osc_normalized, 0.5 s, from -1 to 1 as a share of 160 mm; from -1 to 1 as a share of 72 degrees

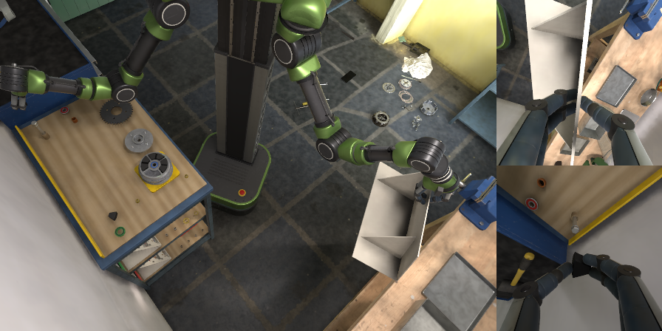R 448 -698 1126, 19 -40 -90, 91 40 2, 17, tips 0 -17 145, 12 14 146, -12 20 147. L 341 780 1240, 2 23 -97, 7 97 23, 0, tips 0 6 145, 12 -8 146, -12 -8 146. Base. Camera 904 296 2176, -44 -9 -89, -33 94 7

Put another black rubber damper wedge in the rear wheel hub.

[0.012, 0.454, 0.129, -0.164, -0.392, -0.169, 0.96, 0.000, 0.000, 0.000, 0.000, 0.000, 0.000, 0.000, 0.000, 0.000, 0.000, 0.006, -0.004, 0.000, 0.000, 0.000, 1.00, 0.000, 0.000, 0.000, 0.000, 0.000, 0.000, 0.000, 0.000, 0.000, 0.000, 0.000, 0.000]
